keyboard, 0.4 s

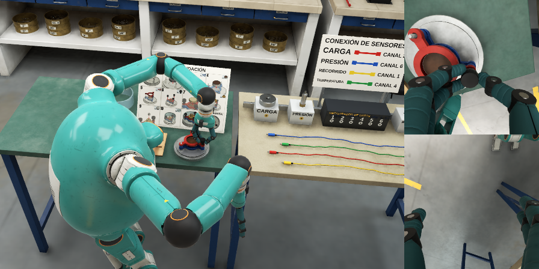R 144 1099 838, 0 100 0, -42 0 91, 126, tips 0 -75 146, 12 74 147, -12 74 147. L 54 1177 1297, -1 100 0, 89 1 -46, 14, tips 0 16 145, 12 -16 147, -12 -15 146. Base. Camera 1260, 3 66 75, 100 -4 0

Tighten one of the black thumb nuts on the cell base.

L> a1 s1 e4 x14
